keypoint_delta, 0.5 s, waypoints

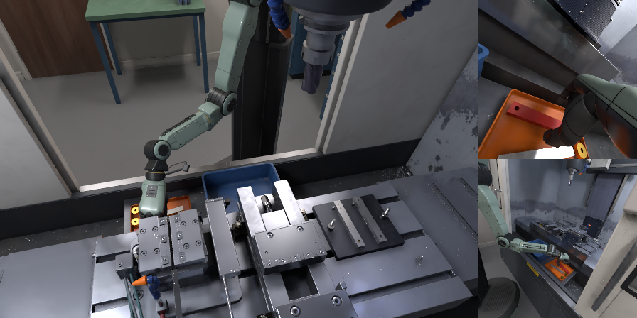R -256 941 569, -1 98 -20, -8 -20 -98, 47, tips 19 11 149, 19 102 150, 8 52 89, -13 48 80. Base. Camera 1730, 1 73 69, 100 -2 0

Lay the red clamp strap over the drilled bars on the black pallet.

R491514519500498496500500505t500500500i499499500m500500499r500500500 B500500500
